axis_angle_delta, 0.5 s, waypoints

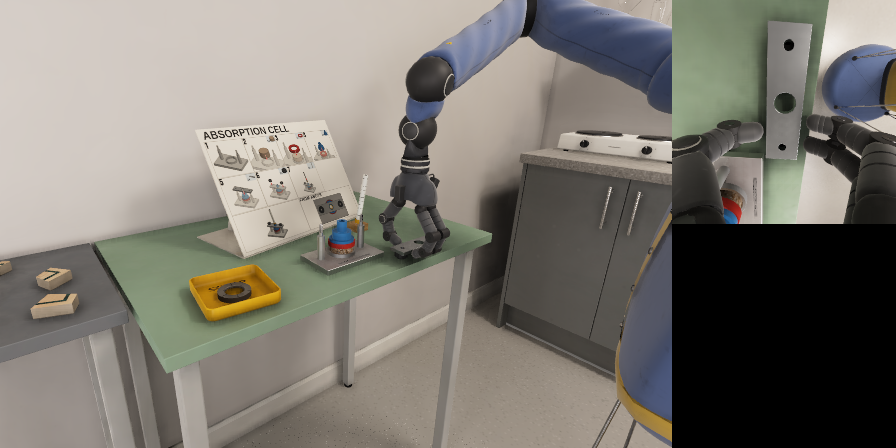R 585 -85 15, 0 0 -100, -98 18 0, 49, tips 0 -36 160, 15 36 162, -15 35 162. Base. Camera 169 646 359, 62 -71 -33, -75 -66 1

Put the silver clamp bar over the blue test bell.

position: 0.0 0.0 -0.3; rotation: 0.57 -0.80 -0.19 0.1; gripper: 2.1; thumb: 0.0 1.0 -0.2; index: 0.0 -1.0 -0.2; middle: 0.0 -1.0 -0.2
base: 0.0 0.0 0.0
